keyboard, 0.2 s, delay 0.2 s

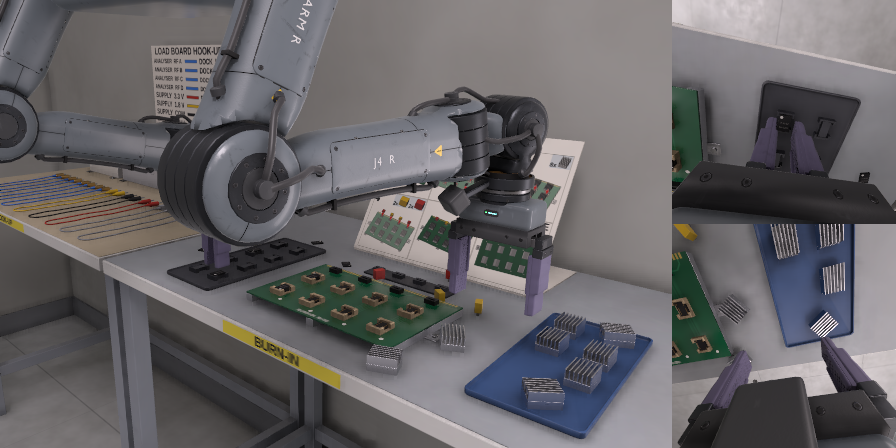R 203 280 703, 0 100 0, 74 0 -68, 94. L -220 361 1062, 0 100 0, -74 0 67, 21. Base. Camera 403, 0 26 96, 100 -1 0

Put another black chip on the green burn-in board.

L> f5
